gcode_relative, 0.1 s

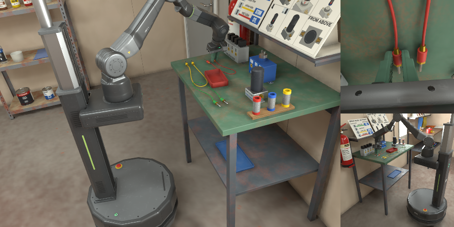R 629 312 877, -10 32 -94, -96 -27 0, 14. Base. Camera 249 -1279 1570, 4 84 -54, 99 -12 -11

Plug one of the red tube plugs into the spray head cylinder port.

G91 G1 X0.1 Y-1.2 Z7.9 A0.2 B-0.1 C-0.5 S0.0
